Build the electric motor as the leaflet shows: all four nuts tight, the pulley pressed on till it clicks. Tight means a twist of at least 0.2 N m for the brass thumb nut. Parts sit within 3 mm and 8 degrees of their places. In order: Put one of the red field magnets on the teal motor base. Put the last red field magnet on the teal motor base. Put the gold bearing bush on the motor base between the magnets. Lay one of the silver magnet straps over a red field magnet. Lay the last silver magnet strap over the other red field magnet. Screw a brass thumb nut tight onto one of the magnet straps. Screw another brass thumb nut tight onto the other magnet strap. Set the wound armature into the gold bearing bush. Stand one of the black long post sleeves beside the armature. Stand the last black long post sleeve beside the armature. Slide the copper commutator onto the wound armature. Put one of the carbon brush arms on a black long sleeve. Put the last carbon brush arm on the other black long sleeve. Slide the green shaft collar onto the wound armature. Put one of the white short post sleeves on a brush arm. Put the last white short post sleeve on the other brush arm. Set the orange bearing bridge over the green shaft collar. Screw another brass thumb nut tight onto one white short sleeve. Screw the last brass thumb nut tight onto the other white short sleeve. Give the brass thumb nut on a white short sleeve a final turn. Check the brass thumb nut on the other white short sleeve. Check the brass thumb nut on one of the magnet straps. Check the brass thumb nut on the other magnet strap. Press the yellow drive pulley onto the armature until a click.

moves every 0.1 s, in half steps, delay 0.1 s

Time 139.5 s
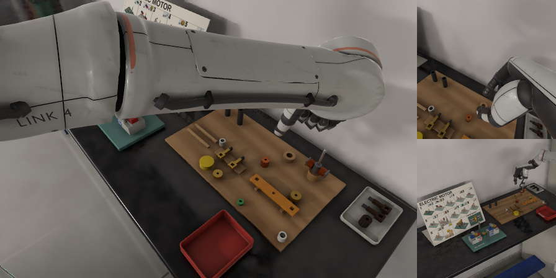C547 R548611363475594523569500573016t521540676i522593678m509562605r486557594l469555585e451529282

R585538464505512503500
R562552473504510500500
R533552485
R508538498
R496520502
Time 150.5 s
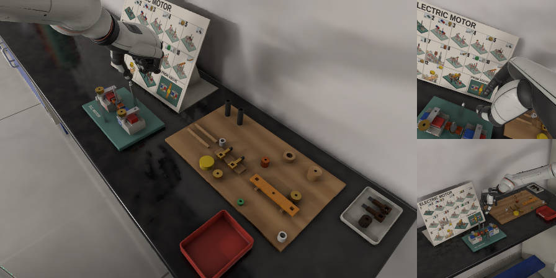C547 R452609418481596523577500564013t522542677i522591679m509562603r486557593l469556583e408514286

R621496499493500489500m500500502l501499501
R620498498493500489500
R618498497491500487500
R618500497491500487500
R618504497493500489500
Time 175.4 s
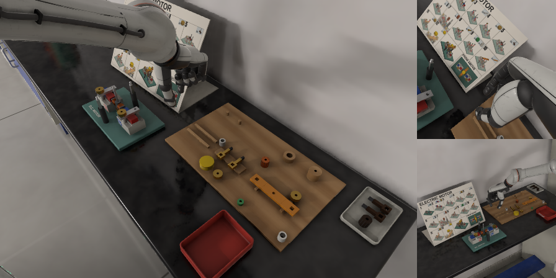C547 R481618402498600506533496594020t522538677i522596678m509562603r486558592l469557583e420516288

R612498429498500496500r500499501l501499501
R612496429m500500501
R610496428498502496500
R608500427
R606510430499500497500
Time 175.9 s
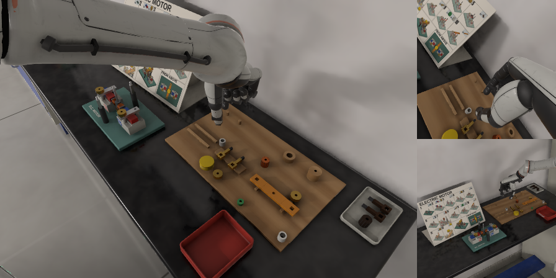C547 R511618383500600505533496594020t522538677i522596678m509561605r486557594l470556584e431519285

R602522432498500496500
R581538447
R561552460
R530554479
R509544489
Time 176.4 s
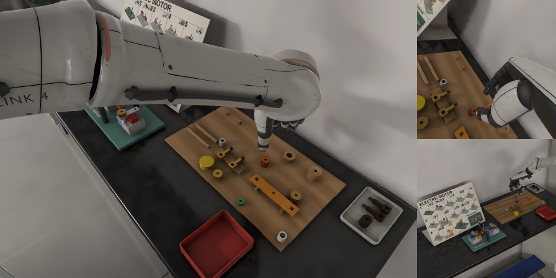C547 R536626367501600504533496594020t522538677i522596678m509561605r486557594l470556584e445526285

R497524498
hold
hold
R498498499501500498500
R498498499
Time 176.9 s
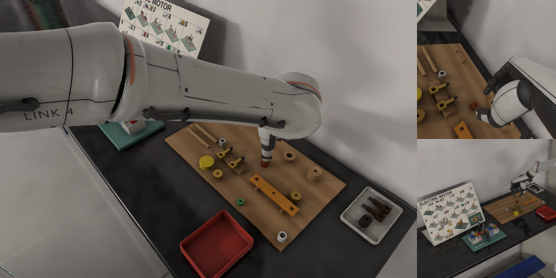C547 R538633366502600503534496594020t522538677i522596678m509561605r486557594l470556584e447527286

hold
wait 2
R496498500
R494498501
hold
hold
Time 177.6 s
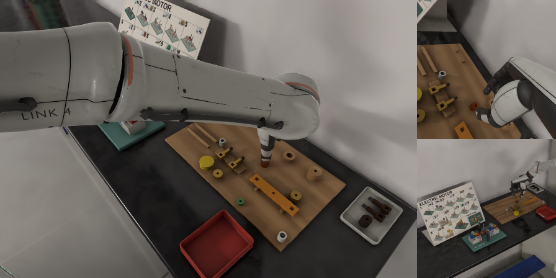C547 R537633366502600504534496594020t522538677i522596678m509561605r486557594l470556584e447527286

hold
R498512499t500501500i500501500
R499526497t500506499i500496499m500500499r500500499l500500499
R498542496t500502500i500499500m500501500r499500500l500500501
R498548496t500504499i500497500l501500500
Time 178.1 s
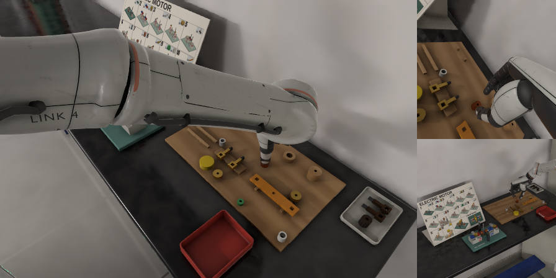C547 R537637366502600504534496594016t522541676i522595677m509561605r486557594l470556584e448528286

R498540499t500509498i501492499m500500497r500501497l500500498
R498526499t500499500i500501500m500500501r501500500l501500500
R498512499t500503499i500496499m500500499r500500499l500500499
Rt500493501i499503501m500500502r500500502l500500502
Rt500496501l500500501
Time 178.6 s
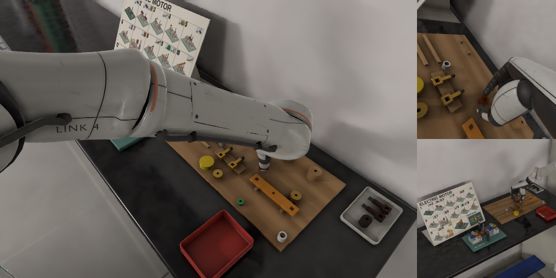C547 R537645366502600504533496594011t522544676i522591677m509562604r486557593l470555584e451531288

Rr500500501
Rt500502500i500498500
Rt500505500i500495500
Rt500505500
Rt500504500i500495500
Rt499504500i500495500
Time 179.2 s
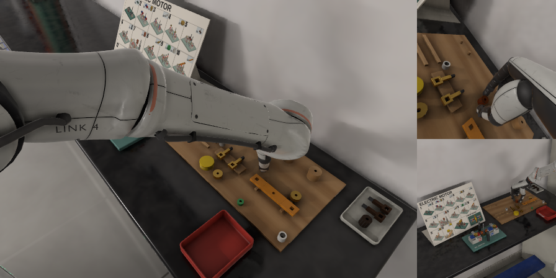C547 R537645366502600504534496594010t522544676i522589678m509562605r486557594l470555585e451531288

Ri500495500
Rt499504500i500497500
Rt501505498i501494498m499500499r500500499l501500499
R498498499500502500500t502512496i502487495m500500496r500500496l501500496
Rt502518494i503482493m500500495
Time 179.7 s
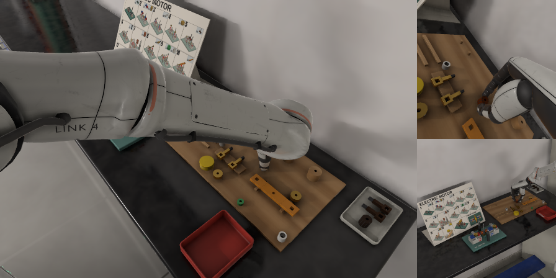C547 R537645366502600504534496594005t521547677i522585679m509562605r486557594l470555585e451531288

R496494500500498500500m500500495r500500496l501501496
R496476500m500500495r500500496l501501496
R492456502i503484495m500500496r500500496
R471436512t503519494m500500496r500501496l500501497
R444430524m500500496r500501496l500501497
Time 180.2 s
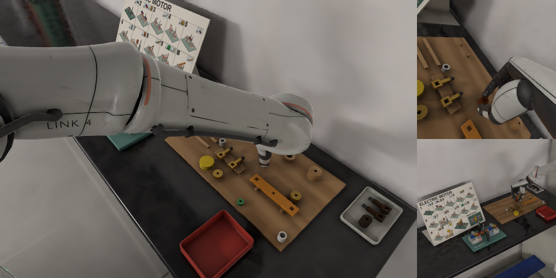C547 R537641367502600504533496594004t521547676i523583677m509562598r486557587l470557578e449529287

R420432537
R403442545m500500496r499501496l500501497
R392452550t503517495m500500496l500501497
R387458551
R390464551m500501497r500502498l500501498
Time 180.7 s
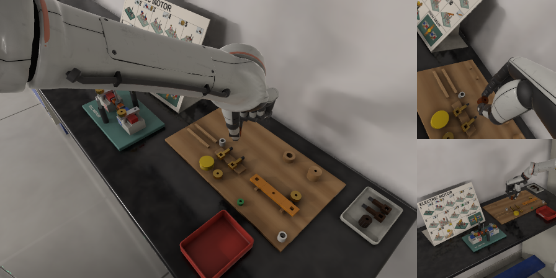C547 R515624377502600504534495594004t521548676i523584678m509563592r486558582l469558574e432519284

R391466552
R389466552
R390466551
R390466551
R389466552
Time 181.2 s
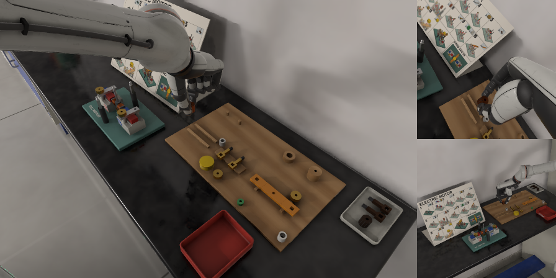C547 R485615391503600504533496594005t521548676i523584678m509564589r486560580l469559572e417514281

R389466552
R389466552
R389466552t504518494r499501499
R389470552
R391482549
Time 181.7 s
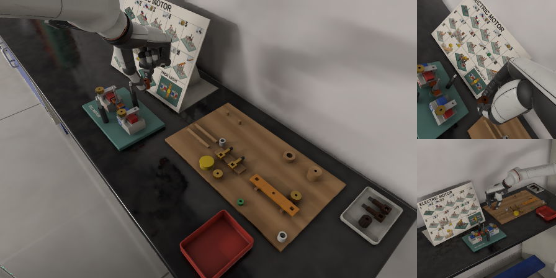C547 R455607406502600504533496594005t521548676i523584678m509564589r486560580l469559572e408512280

R396496548
R416518539
R441538526
R468546513
R491540504
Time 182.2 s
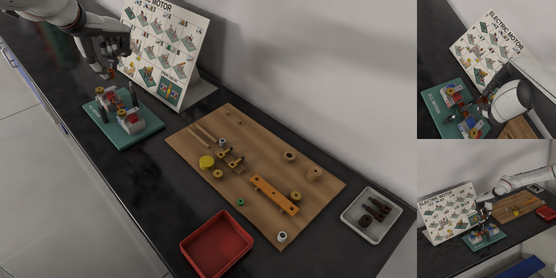C547 R430609418502600503533496594004t522548676i523584678m509564589r485561579l469559572e405513286

R502522497
hold
hold
hold
hold
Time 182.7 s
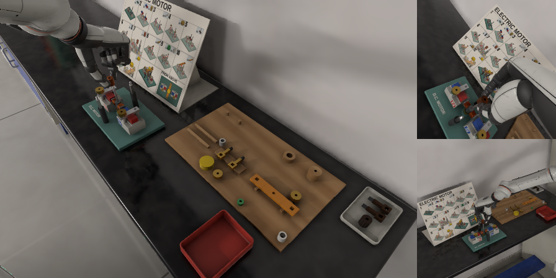C547 R428615419502600504533496594004t523548676i523584678m509564589r485561579l469559572e405514288

R502498497
R503498495
R503496495
hold
hold
hold
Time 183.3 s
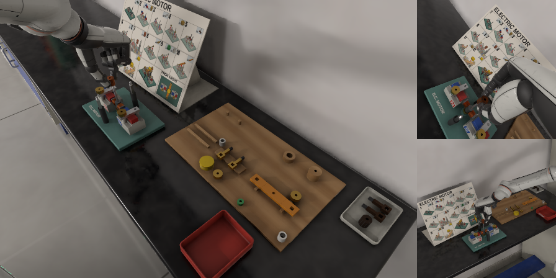C547 R429614418501600504533496594004t523548676i523584678m509564589r485561579l469559572e405514288

R501500498
R501502498
R503504499
R502506497
R502506497
R499506497
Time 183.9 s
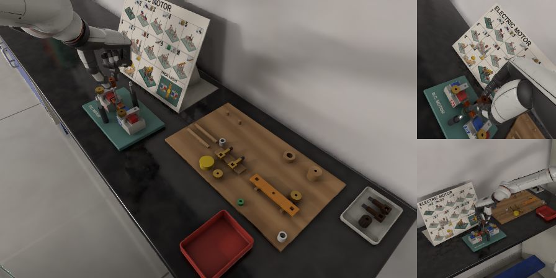C547 R429616419501600504533496594004t523548676i523584678m509564589r485561579l469559572e405514288

R499506497
R499506497
R502506497
R502506497
R499504497
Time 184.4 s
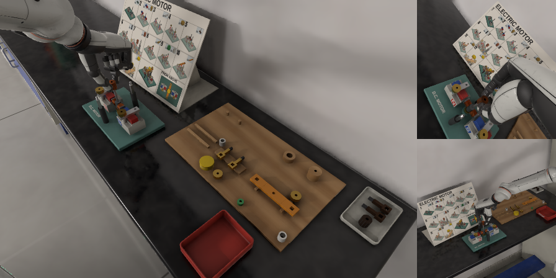C547 R429618419502600504533496594004t523548676i523584678m509564589r485561579l469559572e405514289

R499502497
hold
hold
hold
R499512497
R499526497
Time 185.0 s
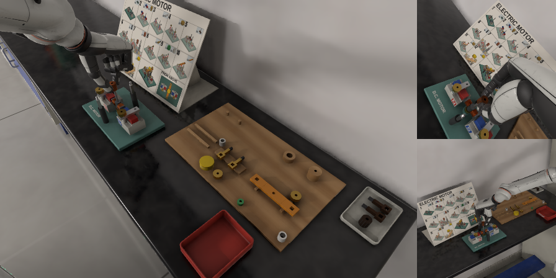C547 R429619419501600504533496594004t523548676i523584678m509564589r485561579l469559572e405515290

R501540498
R502542497
R500538496
R499524497
R501510498
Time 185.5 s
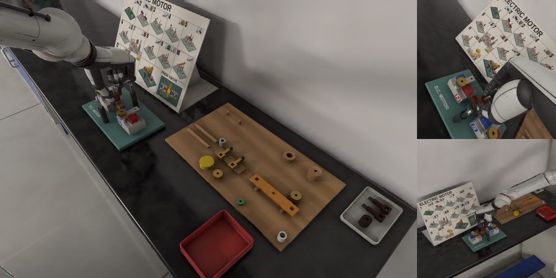C547 R429629419501600504533496594004t523548676i523584678m509564589r485561579l469559572e406516294

hold
R500500496
hold
Rt503516495i502484494
Rt502508498i501492498
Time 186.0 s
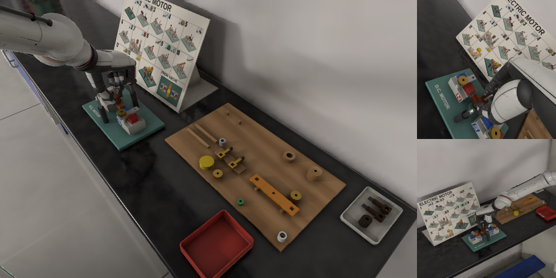C547 R429631419501600504533496594004t523548676i523584678m509564589r485561579l469559572e406516294

Rt500499500i501500500
Ri500501500
Rt500498500i500501500
R501498498t500498500i499502500
Rt500497500i500503500
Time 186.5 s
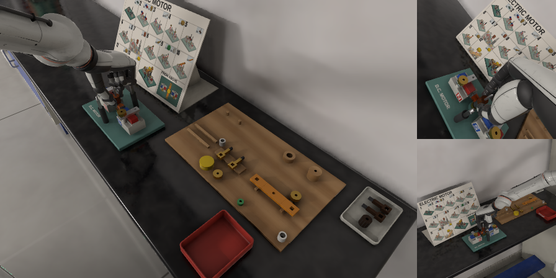C547 R429631419501600504533496594008t523546676i523586678m509564589r485561579l469559572e406516294

R501488498t500495500i499507500m500500503r500499502l500499502
R500476496t499496501i499505500m500498510r500497509l501497507
R500456496m500499508r500498507l501498505
R501440498t499499500m500497508l501498508
R501440498i499500500m500498505r501498505
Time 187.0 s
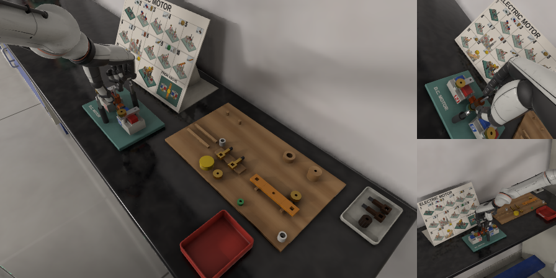C547 R429624418501600504533496594015t522541677i522593678m509562597r486558587l469557577e406516292

R499452497m499499505l501499506
R499468497r500498504l501500503
Rm500501503r500500503l501500502
hold
Rm500501502r500501502
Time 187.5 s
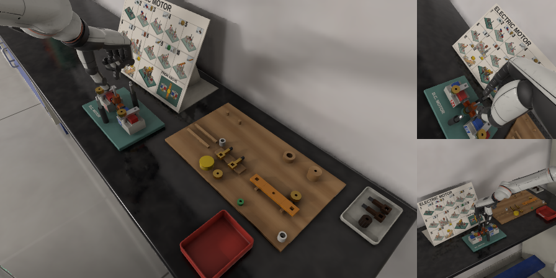C547 R429616419502600504533496594015t522541676i521593678m509560603r486556592l470556584e405514288

Rm499501502
Rt500497501i500503501
Rt500485503i499518503m500501501
Rt500467503i499535502
Rt501459501i500541499
Rt500461497i501536495
